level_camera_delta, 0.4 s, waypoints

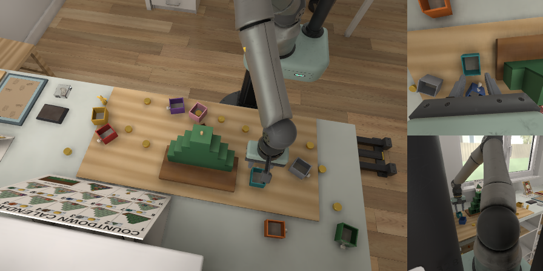R 189 742 274, 0 100 0, -98 0 18, 44. Base. Camera 819, 2 89 46, 100 -2 0

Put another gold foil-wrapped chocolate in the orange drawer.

R479507659500504500500 B500500500
